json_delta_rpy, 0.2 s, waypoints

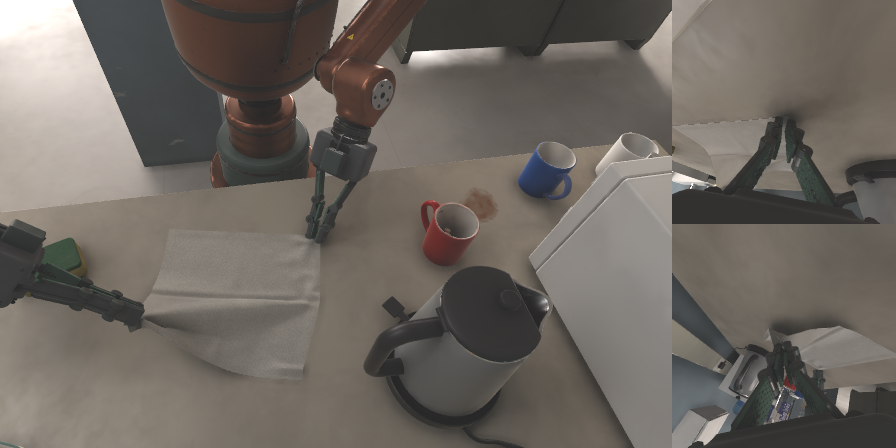R 344 -687 106, 66 35 -66, -75 36 -56, 2. L 451 -376 24, 4 -50 -86, 100 8 0, 8. Camera 675 -750 643, -27 53 -81, 84 54 8

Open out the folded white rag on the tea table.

{"right": {"position": {"x": -24.2, "y": 30.0, "z": 23.4}, "rotation": {"roll": -16.1, "pitch": -7.6, "yaw": 19.7}, "grip": 0.04}, "left": {"position": {"x": -0.5, "y": 0.6, "z": -4.4}, "rotation": {"roll": 0.3, "pitch": 0.1, "yaw": 0.0}, "grip": 0.07}}
